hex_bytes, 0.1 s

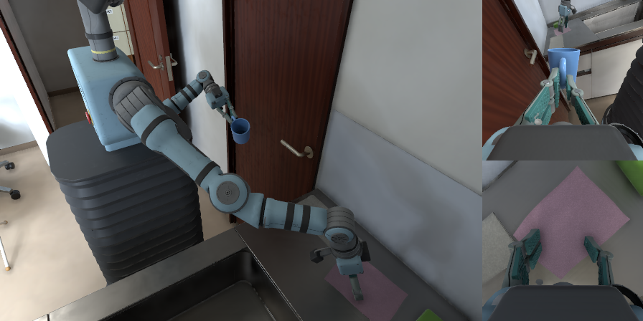R 292 725 431, 37 93 2, -8 5 -100, 78. L -32 613 1031, 50 34 -79, -86 26 -43, 10. Camera 745, 0 62 78, 100 0 0

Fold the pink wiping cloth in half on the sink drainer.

7E98118048008008005A8800800800800800800FFF
